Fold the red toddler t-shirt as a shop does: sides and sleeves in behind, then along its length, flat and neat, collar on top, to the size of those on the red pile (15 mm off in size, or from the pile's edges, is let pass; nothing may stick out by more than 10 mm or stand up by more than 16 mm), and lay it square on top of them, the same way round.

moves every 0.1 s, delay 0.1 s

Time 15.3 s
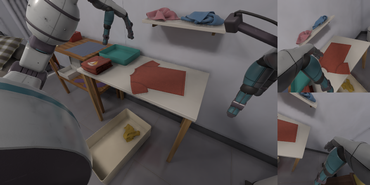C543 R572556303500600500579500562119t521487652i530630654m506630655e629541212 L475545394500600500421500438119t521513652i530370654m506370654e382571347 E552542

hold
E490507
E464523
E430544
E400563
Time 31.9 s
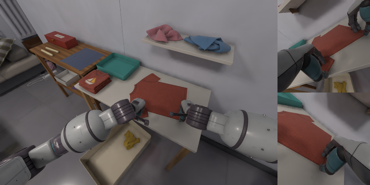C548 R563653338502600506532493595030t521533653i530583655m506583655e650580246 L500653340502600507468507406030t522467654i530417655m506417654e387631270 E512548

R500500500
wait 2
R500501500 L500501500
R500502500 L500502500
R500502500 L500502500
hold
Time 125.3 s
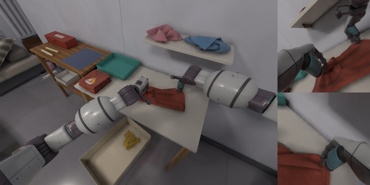C548 R574655394499600497532503595000t522552650i529569653m506565651e632575277 L508643383514591540471542414000t522446651i533431654m506434652e395630281 E512548

Ri500479491
Rt504526488i500478491m501494498
hold
hold
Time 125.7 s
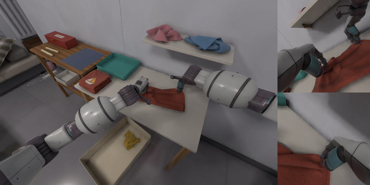C548 R573654394499600497532503595000t523552650i533567654m506565652e632575277 L508643383514591540471542414000t522446651i533431654m506434652e395630281 E512548

Rt503526488m500493497
hold
Ri493483492
hold
Rt503526488i493482492
Ri495481491
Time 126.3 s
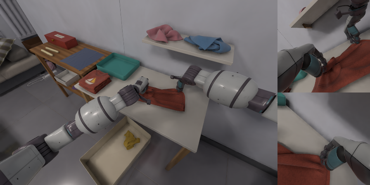C548 R573654394499600497532503595000t522553650i534566654m506564652e632575277 L508643383514591540471542414000t522446651i533431654m506434652e395630281 E512548

Ri496480491
Rm501492497
Ri496479491
Rt507526488i502477490
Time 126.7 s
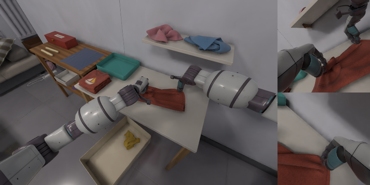C548 R573654394499600497532503595000t518553650i527568654m506565653e632575277 L508643383514591540471542414000t522446651i533431654m506434652e395630281 E512548

Rt507527488
Rm501491496
hold
hold
Rt508528487
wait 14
R500498499501499499500e502495500
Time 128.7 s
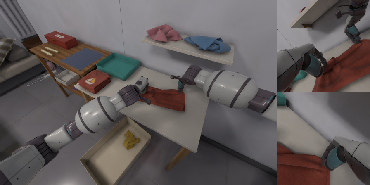C548 R573654394499600497532503595000t518552651i526568654m506565653e632575277 L508643383514591540471542414000t522446651i533431654m506434652e395630281 E512548

R500494499502498499500
R500490498503496499500
R501489497503496499500
R502489497504495499500
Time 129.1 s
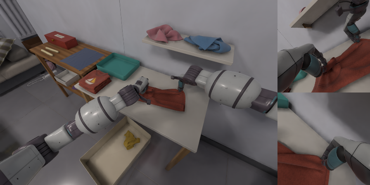C548 R573652393500600500528500596000t518552651i526568654m506565653e634574276 L508643383514591540471542414000t522446651i533431654m506434652e395630281 E512548

R500490496504494499500
R501492495504493499500
R501492493504493500500
R502492492505493500500
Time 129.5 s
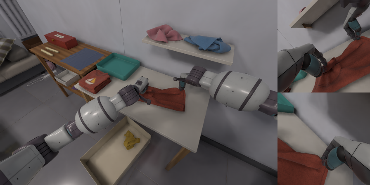C548 R574648391502600506520494598000t518552651i526568654m506565653e637572272 L508643383514591540471542414000t522446651i533431654m506434652e395630281 E512548

R502492491505492500500
R502494490504492500500
R502496489504491500500
R501498489505491500500e512496484
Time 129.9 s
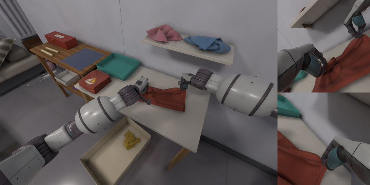C548 R575644388501599513509487599000t518552651i526568654m506565653e642571266 L508643383514591540471542414000t522446651i533431654m506434652e395630281 E512548

R503499490505492500500
R502500491505492500500
R502501491504492501500
R502502491504492501500
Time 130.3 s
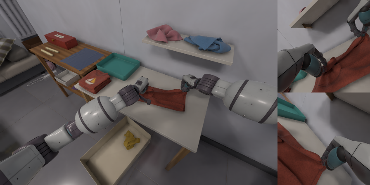C548 R575644384500598520497480598000t518552651i526568654m506565654e647570259 L508643383514591540471542414000t522446651i533431654m506434652e395630281 E512548

R503502491504492501500
R502503491504492501500i503476490
R502503492504493501500
R501504493504494501500t507529487m501490495
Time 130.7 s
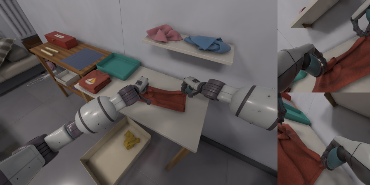C548 R576645381496597526486474596000t520552651i529567655m506565654e650570253 L508643383514591540471542414000t522446651i533431654m506434652e395630281 E512548

R502504494503495500500
R502503495502496500500
R501503496502496501500m501490495
hold
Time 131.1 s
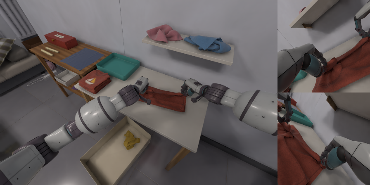C548 R576646378494595529479470593000t520553651i531566655m506565654e652571249 L508643383514591540471542414000t522446651i533431654m506434652e395630281 E512548

hold
hold
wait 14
R501501501 L500502500501500500500
R502501503501500500500 L500504500
